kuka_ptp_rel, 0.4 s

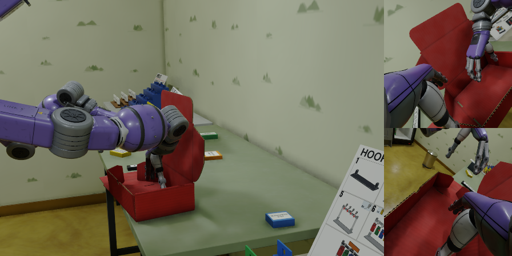R joints 100 14 -70 45 -78 78 105, 604 -34 869, 0 -1 -100, -15 99 -1, 96, tips 15 -12 123, 21 106 124, 4 106 125, -13 106 122. L joints 55 32 -20 127 30 -86 28, 522 139 950, 19 -13 -97, -96 20 -21, 96, tips 15 12 123, 21 -106 124, 4 -106 126, -12 -107 122. Torso joints 406. Base. Camera 344 -1295 1305, 28 94 -21, 96 -29 -3

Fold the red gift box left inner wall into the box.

R: PTP_REL {A1 -3.46, A2 -2.84, A3 -0.40, A4 -6.93, A5 -0.29, A6 -2.73, A7 -6.30}
L: PTP_REL {A1 -6.50, A2 0.72, A3 6.46, A4 -1.84, A5 -4.46, A6 0.72, A7 8.36}
